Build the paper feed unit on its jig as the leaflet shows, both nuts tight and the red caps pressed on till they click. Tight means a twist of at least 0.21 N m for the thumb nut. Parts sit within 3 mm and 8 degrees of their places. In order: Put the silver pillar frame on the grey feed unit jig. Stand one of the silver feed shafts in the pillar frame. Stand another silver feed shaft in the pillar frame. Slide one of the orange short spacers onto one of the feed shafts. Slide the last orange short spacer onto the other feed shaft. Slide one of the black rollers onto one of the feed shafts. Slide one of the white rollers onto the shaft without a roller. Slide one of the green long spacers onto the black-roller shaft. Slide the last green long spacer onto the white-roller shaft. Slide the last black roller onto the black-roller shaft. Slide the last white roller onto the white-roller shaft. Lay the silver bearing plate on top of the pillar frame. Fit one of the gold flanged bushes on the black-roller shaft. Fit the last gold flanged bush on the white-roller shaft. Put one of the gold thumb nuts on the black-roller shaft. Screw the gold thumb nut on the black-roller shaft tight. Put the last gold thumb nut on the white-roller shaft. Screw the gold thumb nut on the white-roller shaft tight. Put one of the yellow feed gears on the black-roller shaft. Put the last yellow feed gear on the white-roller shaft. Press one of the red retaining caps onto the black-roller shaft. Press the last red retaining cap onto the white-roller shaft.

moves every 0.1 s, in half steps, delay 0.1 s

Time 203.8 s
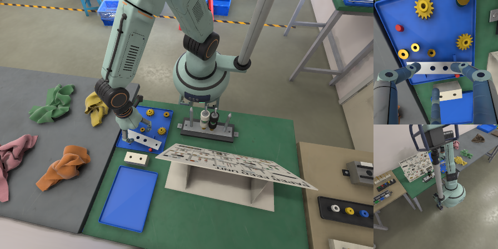C562 R444664328500600500562500421069t500457647i536521647m463521647e489543373

hold
hold
hold
hold
R500518500
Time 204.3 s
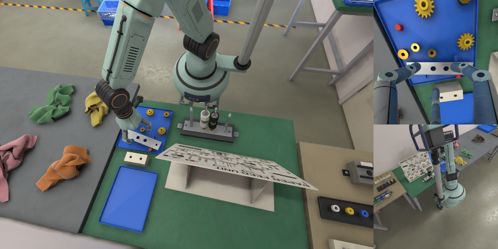C562 R444665328500600500562500421069t500457647i536521647m463521647e489543373

R500536500
R500544500
R502544501
R502538501
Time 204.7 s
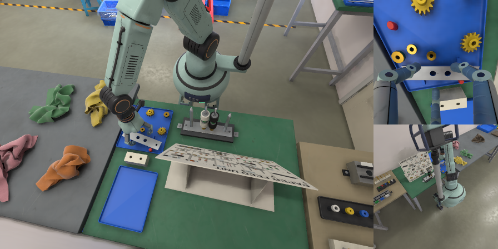C562 R444673328500600501562500421069t500457647i536521647m463521647e486545370

R500528500
R500514500
R500504500
hold
